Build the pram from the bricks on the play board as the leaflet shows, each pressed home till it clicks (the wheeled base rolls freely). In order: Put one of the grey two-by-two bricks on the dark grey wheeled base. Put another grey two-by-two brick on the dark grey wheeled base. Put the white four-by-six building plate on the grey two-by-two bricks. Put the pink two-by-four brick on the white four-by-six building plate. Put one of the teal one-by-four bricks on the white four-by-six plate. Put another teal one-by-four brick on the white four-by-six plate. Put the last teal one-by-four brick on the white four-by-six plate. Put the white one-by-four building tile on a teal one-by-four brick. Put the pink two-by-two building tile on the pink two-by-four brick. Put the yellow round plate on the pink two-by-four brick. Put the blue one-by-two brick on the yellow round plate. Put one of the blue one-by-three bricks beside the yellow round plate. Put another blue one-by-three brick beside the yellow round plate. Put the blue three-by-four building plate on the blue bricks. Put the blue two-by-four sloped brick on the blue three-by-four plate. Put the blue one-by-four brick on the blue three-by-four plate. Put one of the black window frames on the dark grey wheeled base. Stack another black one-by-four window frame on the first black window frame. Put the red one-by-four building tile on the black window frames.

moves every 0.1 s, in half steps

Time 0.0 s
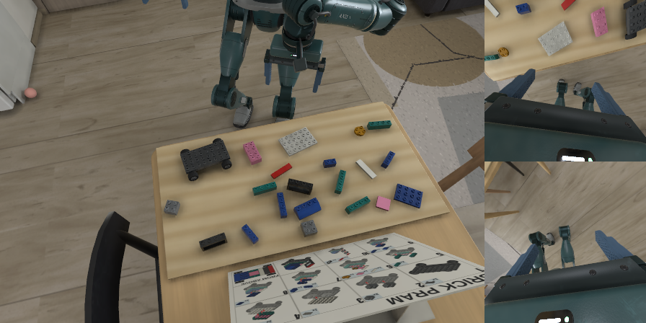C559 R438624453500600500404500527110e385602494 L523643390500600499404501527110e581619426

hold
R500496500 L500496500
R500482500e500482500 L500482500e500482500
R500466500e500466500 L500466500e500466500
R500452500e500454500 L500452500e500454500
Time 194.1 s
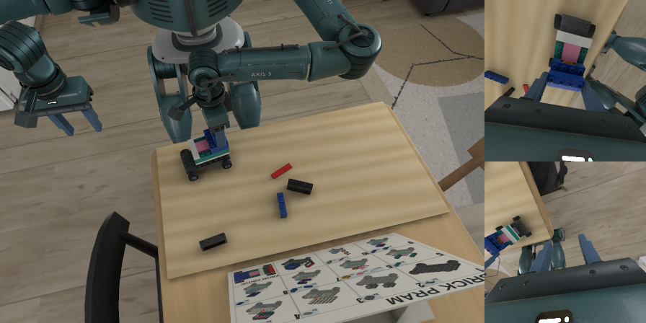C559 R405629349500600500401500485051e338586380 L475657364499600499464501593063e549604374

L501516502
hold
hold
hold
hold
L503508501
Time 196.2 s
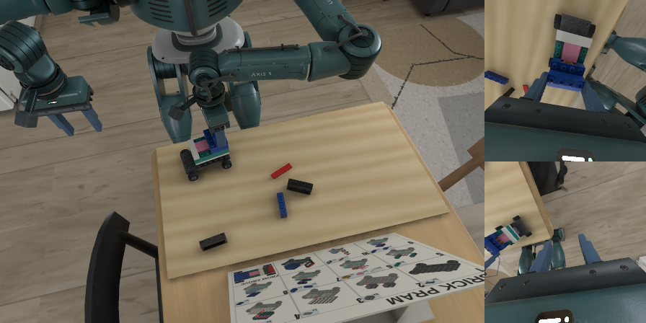C559 R405629349500600500401500485051e338586380 L475658364499600498464501593063e549604374

L503522501
L503526501
L503522501
L503522501
hold
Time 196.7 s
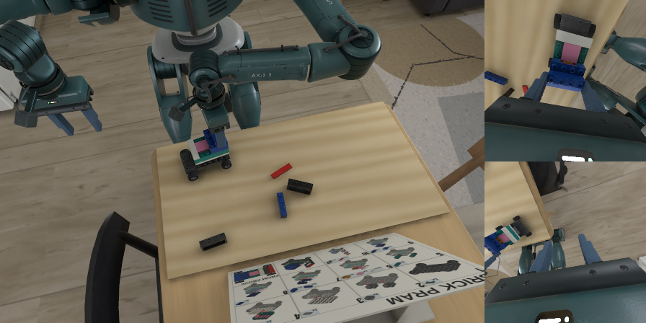C559 R405629349500600500401500485051e338586380 L475658364499600499464501593063e549605374

hold
L503514501
L503504501
L503502501
L501500502500500500514
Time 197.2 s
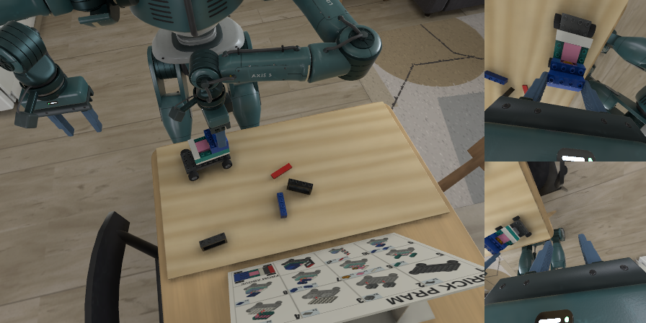C559 R405630349500600500401500485051e338586380 L475658364499600499464501593063e549605374

L500500500500500500513
L500500500
hold
L500496500
L502480499
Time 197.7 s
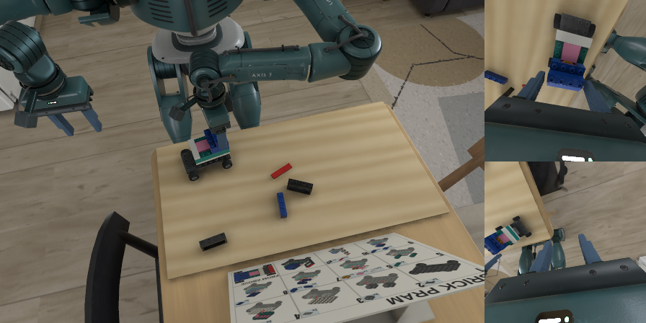C559 R405629349500600500401500485051e338586380 L475658364499600499464501593076e549604374

L503458497
L515434487500502500500
L529422474500504500500
L548452453500508500500e530466513
L561498436502510499510e538488521
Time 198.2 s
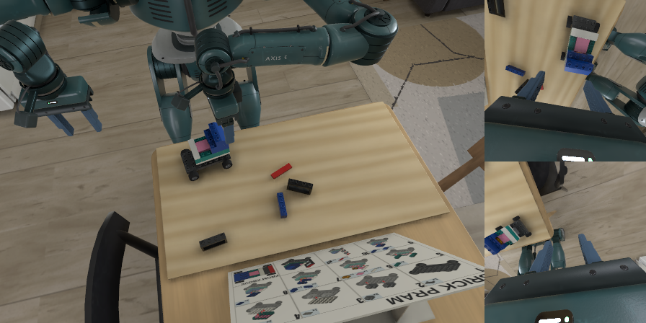C559 R405629349500600500401500485051e338586380 L483644357499600499468501595076e554596375

L566534430502512499500
L564550433500512500500
L566558432497512499500
L566560432497514499500
L566560432500514500500
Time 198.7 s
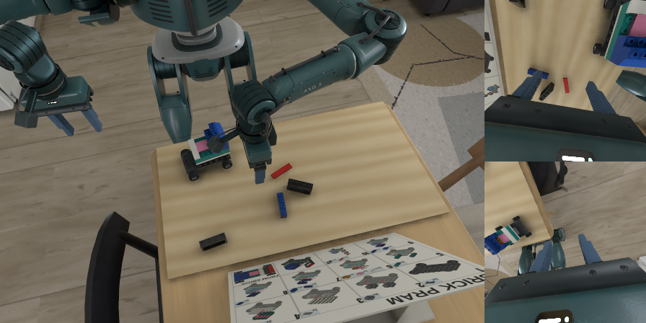C559 R405629349500600500401500485051e338586380 L500657338499600500480500598086e561601380

L567564434500512500500
L566566438498510501500
L558566445497508499500
L540560462497506499500
L520548479e493512498
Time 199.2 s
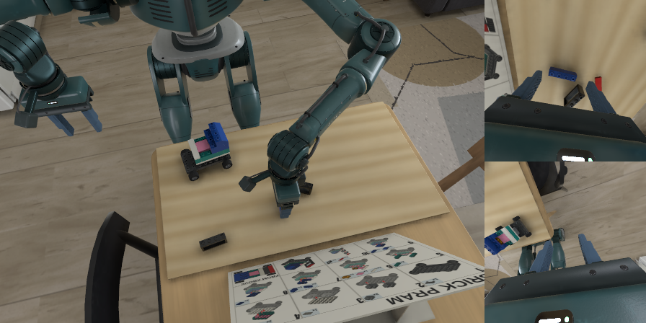C559 R405629349500600500401500485051e338586380 L514674325499600500487500599086e561607382

L508528491
hold
hold
L500500500
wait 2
L498508501500502500500
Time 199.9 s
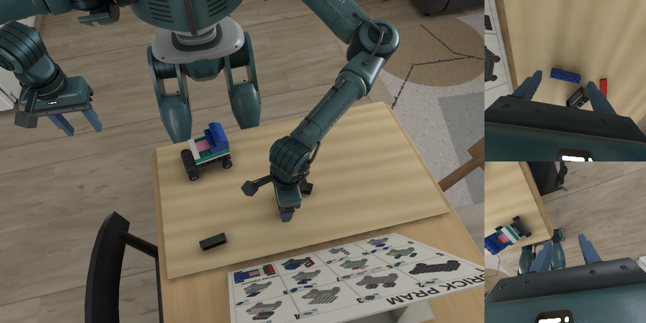C559 R405629349500600500401500485051e338586380 L515676324499600499487501599086e561608382

L496516499500504500500
L496528499
L496534499
L498528501
L499514498
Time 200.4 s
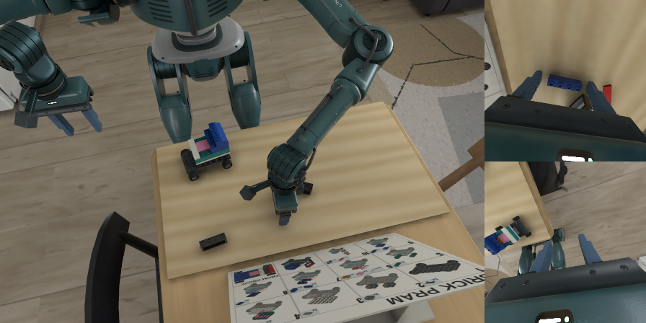C559 R405629349500600500401500485051e338586380 L514683324499600499489501599086e559611382

hold
hold
L500500500500500500465
hold
hold
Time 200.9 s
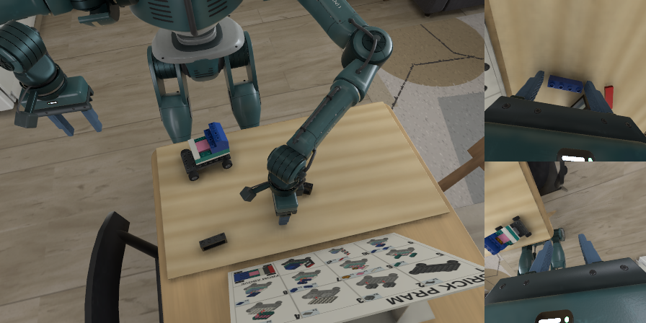C559 R405629349500600500401500485051e338586380 L514683324499600499489501599079e559611381

hold
hold
hold
hold
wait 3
L500482500
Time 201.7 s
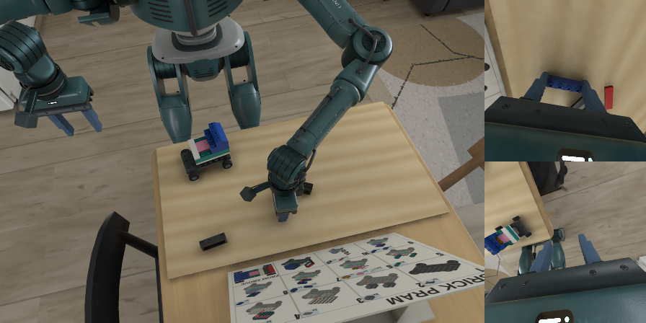C559 R405629349500600500401500485051e338586380 L514683324499600499489501599062e559611381

L496462501
L488438508500498500500
L477424518500496500500
L462420531502494499500
L449424542502492499500e502464493
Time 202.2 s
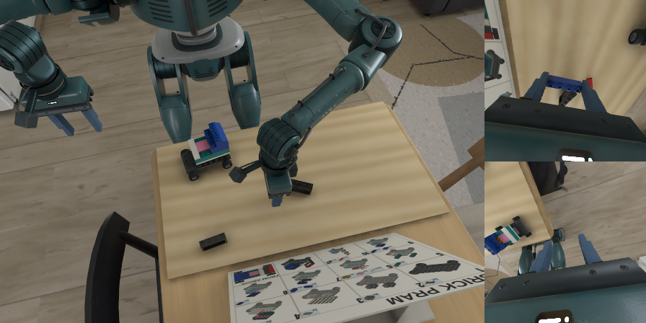C559 R405629349500600500401500485051e338586380 L508665328500600499486501599062e561605381

L438436550500490500500
L432448556501488502500
L429456559503488501500
L426456558502488499500
L426458556500488500500
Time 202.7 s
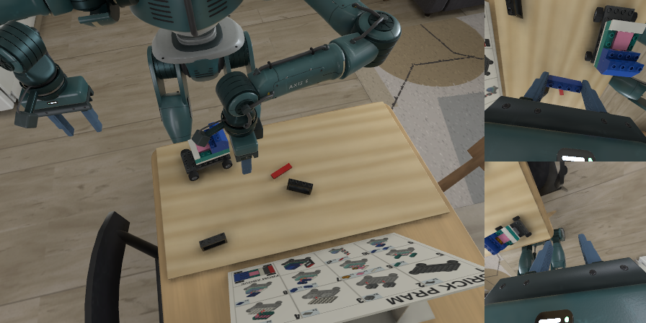C559 R405629349500600500401500485051e338586380 L491653342500600499476501597062e557600378

L426460556501488502500
L424466558503488501500
L424476558502488499500
L428502555500490500500
L442530547500492500500e455514483
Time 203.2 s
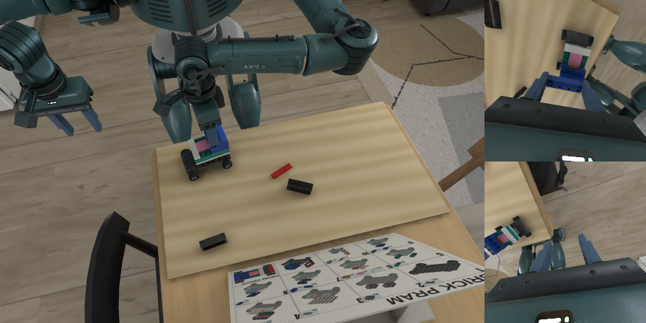C559 R405629349500600500401500485051e338586380 L472646357500600499466501594062e545598371

L463544529e474516492
L485542511e489522499
L499530503e499518503
L503516501
L502508499
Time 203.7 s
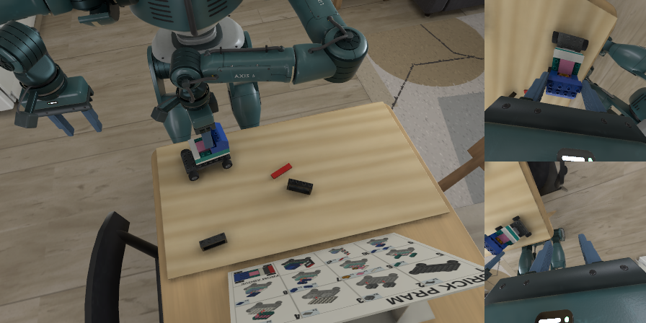C559 R405629349500600500401500485051e338586380 L467655361500600499464501593062e541602370

L500506500
hold
hold
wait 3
L504500501
L509502503
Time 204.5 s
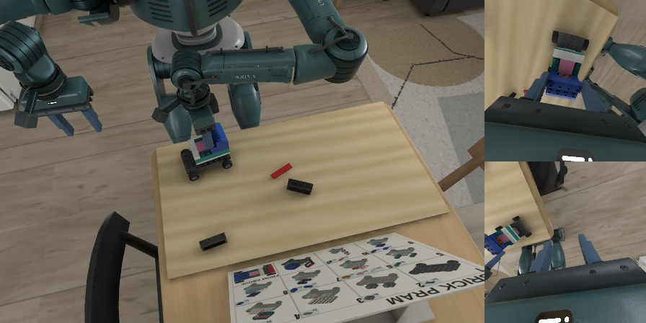C559 R405630349500600500401500485051e338586380 L468655361500600499464501593062e542603370

L509504503
L506506500
L502506499
L500506500
L498508501
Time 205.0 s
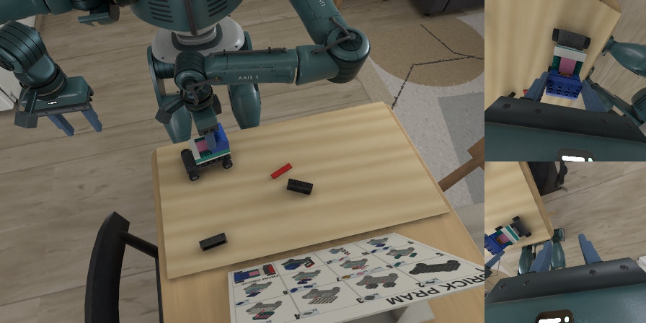C559 R405629349500600500401500485051e338586380 L469657362500600499464501593062e543603371

L498508501
L500510500
hold
hold
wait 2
L500512500
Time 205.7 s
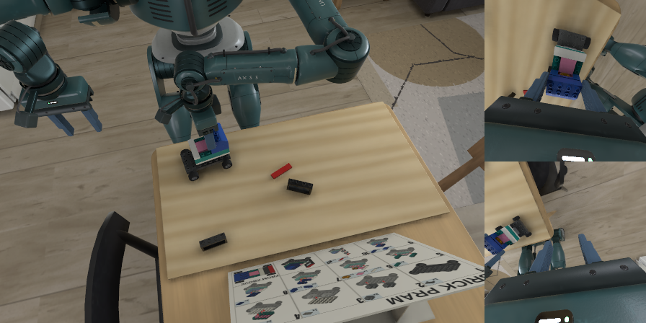C559 R405630349500600500401500485051e338586380 L468657362500600499464501593062e543603371

L500516500
L502516499
L503514501
hold
hold
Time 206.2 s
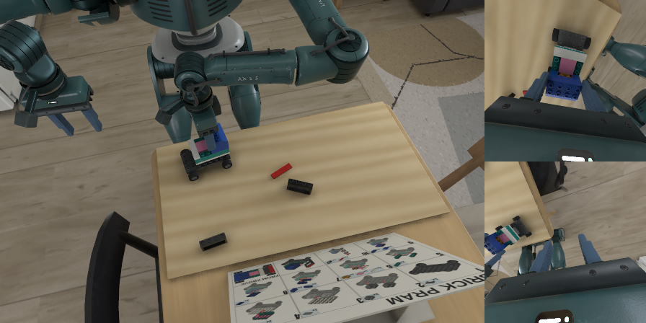C559 R405629349500600500401500485051e338586380 L468658362500600499464501593062e543604371

hold
L502508499
L502502499
hold
L502500499500500500514
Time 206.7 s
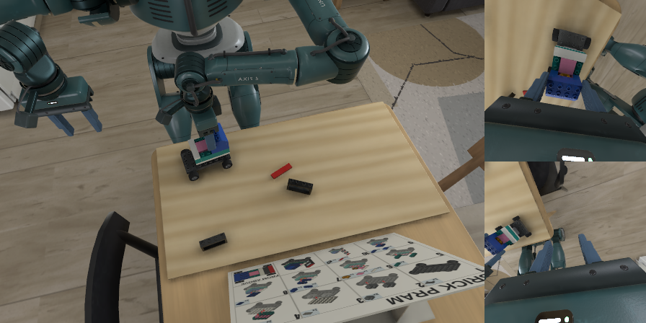C559 R405630349500600500401500485051e338586380 L468658362500600499464501593062e543604371

L500500500500500500513
L500500500
hold
R501502497500504500535 L500496500
R510508486500518500500 L504478499
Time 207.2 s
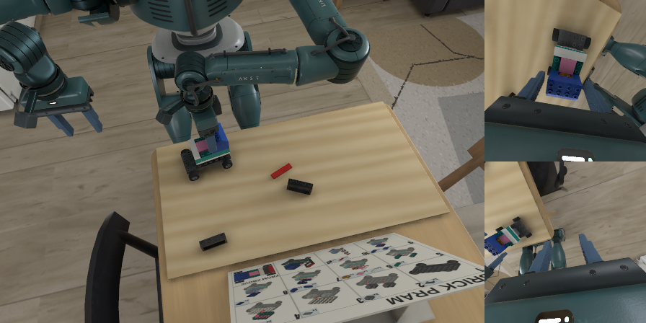C559 R406630348500600500401500488057e338586380 L469657362500600499464501593075e543604371

R518514473500536500500 L509458495500498500500
R525520462500550500500 L533444485500486500500
R528524457500556500500e530500463 L560442476500474500510
R532524456500558500500e532500462 L584468468500464500500
R533524453500558500500e531498465 L595502463500460500500
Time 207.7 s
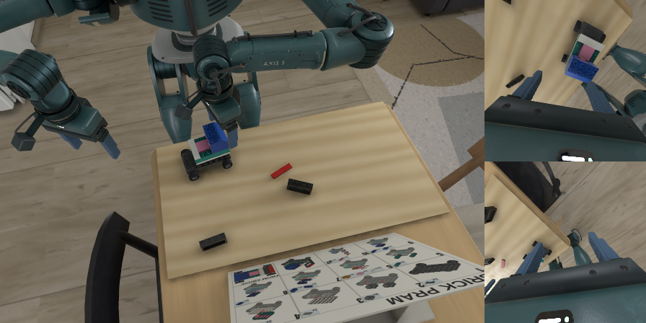C559 R413635338500600500406500535086e345586371 L483646356499600499445501584085e553598375

R533524453500560500500 L600526457502460499500
R532522456498558501500 L597532456500460500500e561504545
R529522459497558499500 L596534458500460500500e555504545
R529522459499558498500 L598532457500460500500
R531524458500560500500 L598538457499460498500
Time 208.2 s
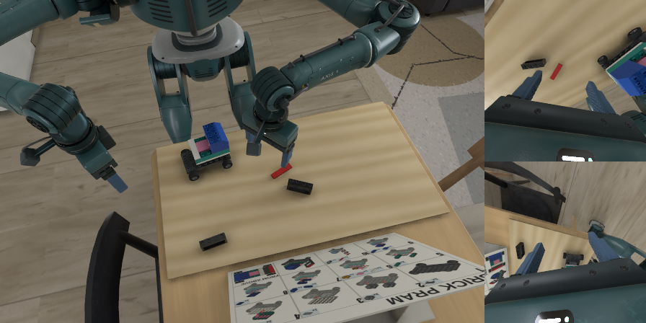C559 R421641326500600501438500578086e354587362 L509654344499600499419500558085e569600387

R532524458498558501500 L593542457499460498500
R530522457498558501500 L585552464500460500500
R528522457500558500500 L575560471500462500500
R530524457499558498500 L551560481499474498500
R530524457497560499500 L523550488499486498500
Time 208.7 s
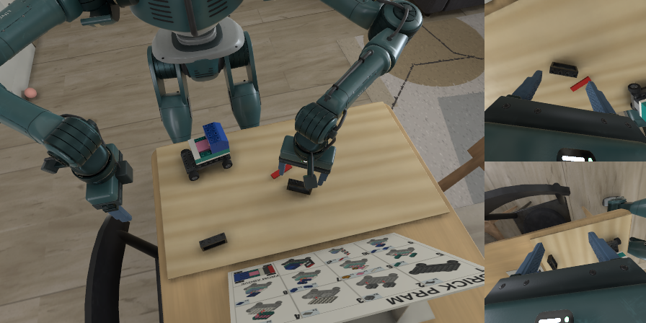C559 R428647316500600501482499598086e365590355 L527667337500600500405500532085e574605394

R529522455498560501500 L504528494
R528524457500558500500 L499508498498498501500
R530524457500558500500 L500500500
R530524457498558501500 L500500500500500500500
R530524457498558501500 L500500500
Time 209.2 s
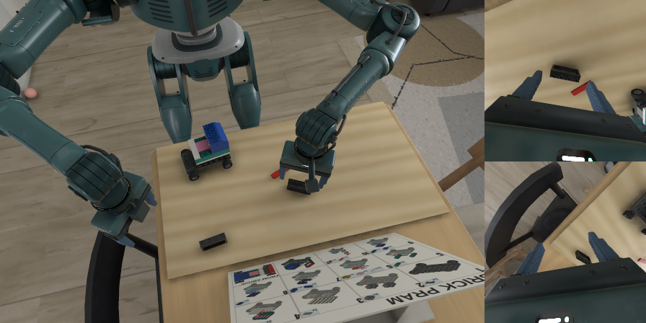C559 R437654303499600500541500591086e377593349 L528671336500600499404501529085e574607394

R530522457499558498500
R532520458499558498500
R532522458498558501500
R530524457498558501500
R528524457498558501500
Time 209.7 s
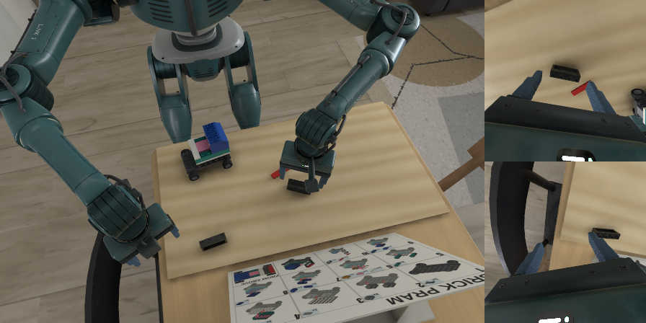C559 R445660292500600500579500561086e392597346 L528671336500600499404501529085e574607394

R525522462500552500500
R524518469500544500500
R515510480498526501500
hold
hold
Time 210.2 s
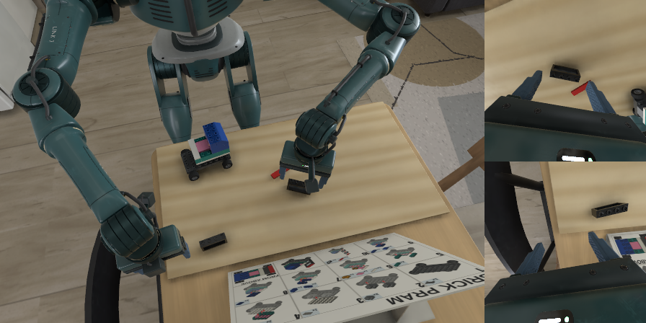C559 R449663286500600500594500533086e404599345 L528671336500600499404501529085e574607394

hold
L500508500500498500500
L501518502
L501528502
L500532500
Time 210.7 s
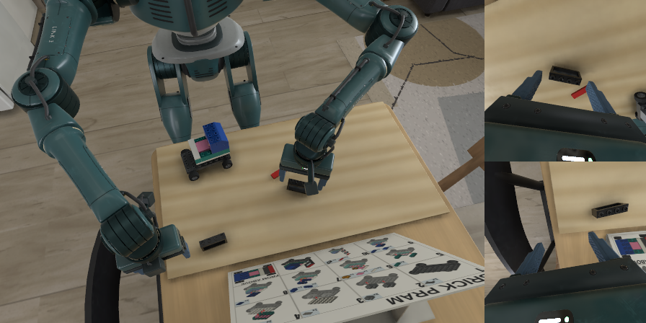C559 R449663286500600500594500533086e404599345 L528675336501600499404501528085e574608394

L500532500
L501526502e497504499
L501518502
L499510498
hold
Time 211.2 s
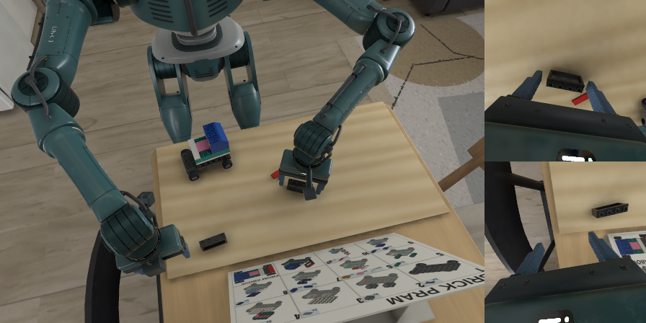C559 R449663286500600500594500533086e404599345 L528680336500600499404501528085e573610394

hold
L501500502500500500466
hold
L500500500
hold
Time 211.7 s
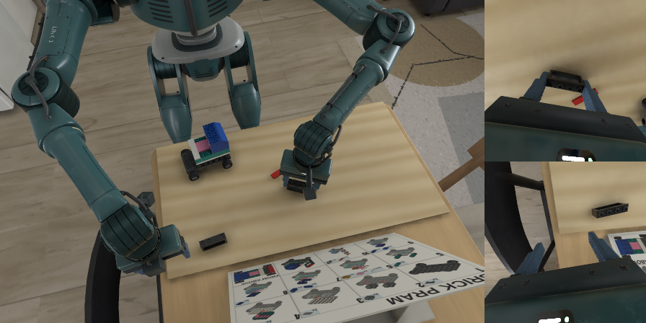C559 R449663286500600500594500533086e404599345 L528680336500600499404501528063e573610394

hold
hold
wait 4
L496484501
L492464501
L478442505500506500500
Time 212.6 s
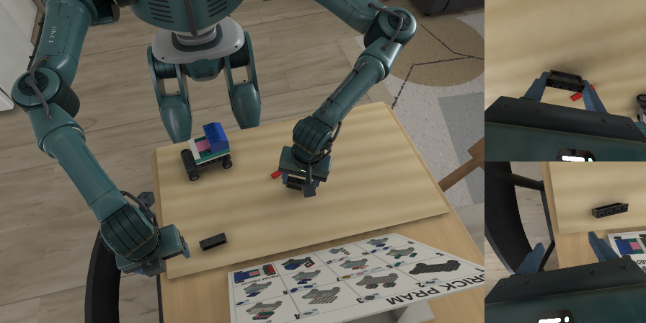C559 R449663286500600500594500533086e404599345 L526675336501600499404501529063e573609394

L459428509500514500500
L438426516500520500500
L422434519500524500500
L412444520500526500500e466480461
L410452521502526499500e458476455
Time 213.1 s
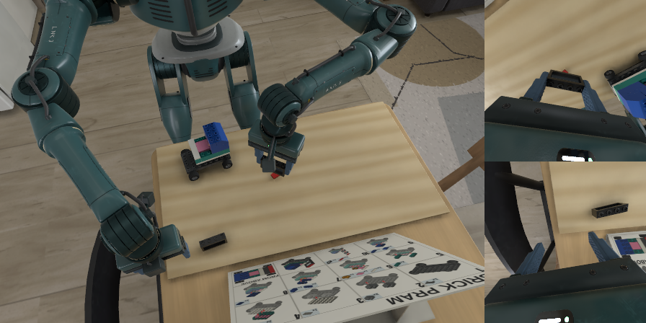C559 R449663286500600500594500533086e404599345 L510659340500600498411501546063e569603387

L411454523502524499500
L409454524501524502500
L407456524501526502500
L408460526500526500500
L408460522500526500500
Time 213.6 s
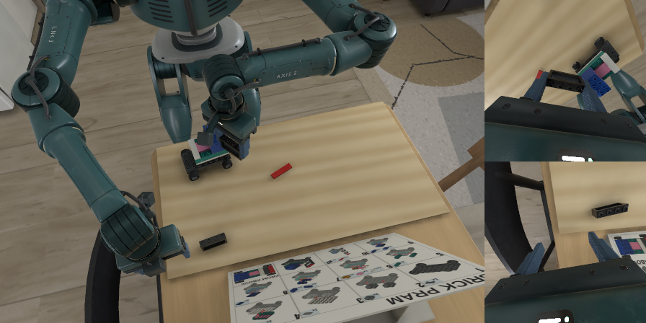C559 R449663286500600500594500533086e404599345 L486647347500600499424501565063e554599376

L409460519501524502500
L409462519500524500500
L410472521500526500500
L412502520500526500500
L420536518501524502500e434508484
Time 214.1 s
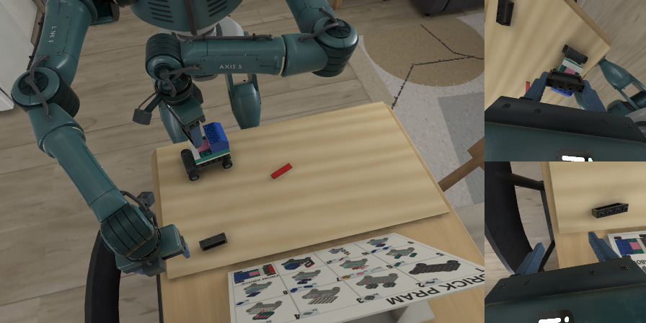C559 R449663286500600500594500533086e404599345 L462640353500600499441501581063e534595367

L439570514501524502500e451530493
L463590508498526501500e468544500
L480600504498526501500e482546504
L488596502501522502500
L494576502501514502500
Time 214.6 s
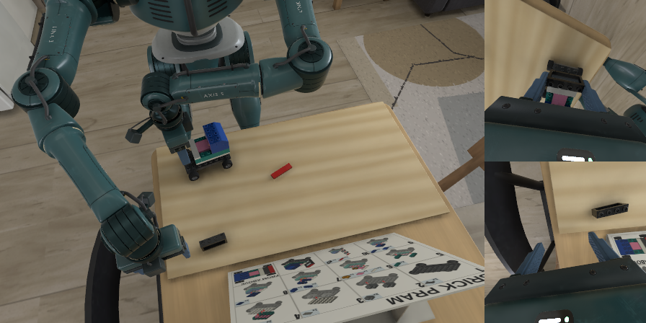C559 R449663286500600500594500533086e404599345 L451665355500600500462500593063e525605367

L499550503500508500500
L500524500
L499512498
L499506498
L500504500
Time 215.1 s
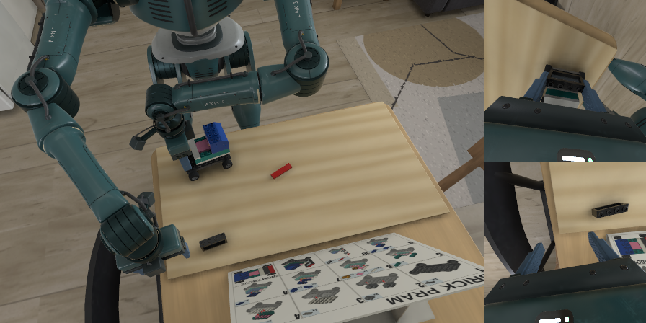C559 R449663286500600500594500533086e404599345 L451671355500600499464500593063e525609368

hold
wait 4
L501500502500498500500
hold
L501504502
L500506500
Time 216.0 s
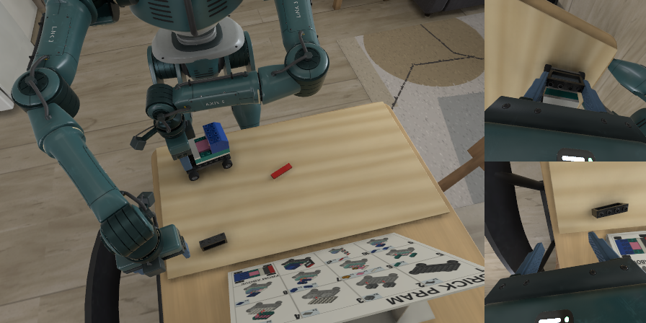C559 R449663286500600500594500533086e404599345 L451671355500600499464500593063e525609368

L500506500
hold
L500504500
hold
hold
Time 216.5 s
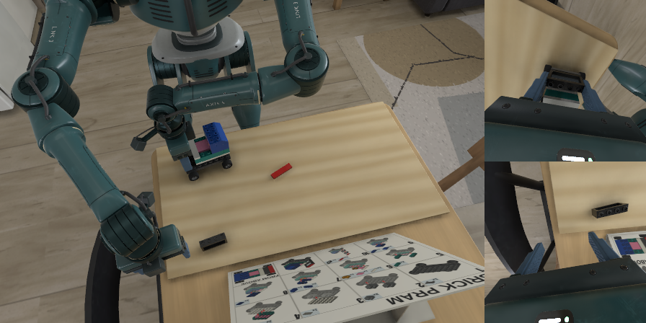C559 R449663286500600500594500533086e404599345 L451671355500600499464501593063e525610368

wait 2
L500502500
L500500500
hold
L500500500500500500514
L500500500500500500513
